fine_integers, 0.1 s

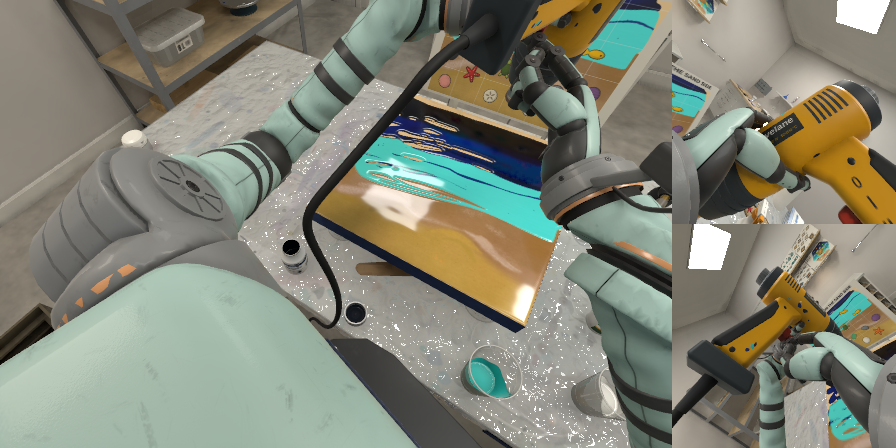R 356 168 489, -13 98 15, 99 13 -2, 0, tips 27 65 79, 24 92 102, 5 34 54. L 504 164 503, -19 -98 12, -98 18 -10, 64, tips 10 -1 105, 16 -79 107, 2 -75 107. Base. Head 48 55. Camera 72 56 669, 33 42 -84, 74 -67 -4
35570,16835,48937,-10170,-11405,-11621,0,2706,6520,7911,2442,9241,10190,486,3364,5379,50392,16354,50269,9399,-12572,11905,6379,996,-62,10488,1596,-7881,10650,179,-7522,10711,0,0,0,8375,9598

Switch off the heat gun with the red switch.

35494,17025,49080,-10175,-11409,-11633,0,2747,6579,7942,2438,9182,10153,483,3366,5370,50362,16328,50414,9499,-12429,11801,4899,2620,-3573,10181,1477,-6243,10754,279,-5633,10309,14,-18,0,8370,9597
